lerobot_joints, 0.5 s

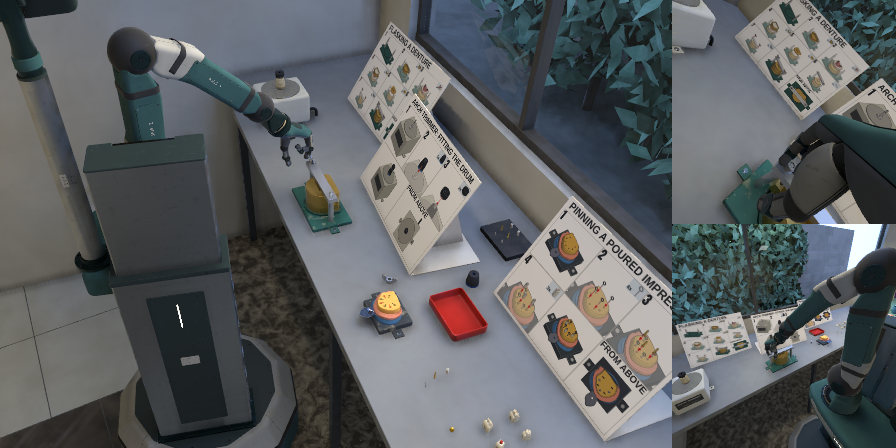R joints 67 -7 142 8 0, 227 -352 922, 0 0 -100, 39 -92 1, 26, tips 15 17 125, 15 74 125, 6 43 74. Torso joints 527. Base. Camera -1213 -164 1940, 74 -15 -66, -20 -98 0
{"j1.pos": 66.8, "j2.pos": -6.8, "j3.pos": 141.6, "j4.pos": 7.9, "j5.pos": 0.1, "grip.pos": 27, "thumb_x.pos": 15.4, "thumb_y.pos": 17.4, "thumb_z.pos": 124.8, "index_x.pos": 15.3, "index_y.pos": 73.6, "index_z.pos": 125.3, "middle_x.pos": 6.4, "middle_y.pos": 43.5, "middle_z.pos": 74.3, "t1.pos": 527.4, "forward.pos": 0.0, "left.pos": 0.0, "turn_left.pos": 0.0}

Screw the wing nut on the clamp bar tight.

{"j1.pos": 67.1, "j2.pos": -4.3, "j3.pos": 139.0, "j4.pos": 8.4, "j5.pos": -0.1, "grip.pos": 30, "thumb_x.pos": 15.2, "thumb_y.pos": 16.8, "thumb_z.pos": 124.7, "index_x.pos": 15.4, "index_y.pos": 79.6, "index_z.pos": 126.1, "middle_x.pos": 6.5, "middle_y.pos": 43.3, "middle_z.pos": 73.7, "t1.pos": 527.4, "forward.pos": 0.0, "left.pos": 0.0, "turn_left.pos": 0.0}
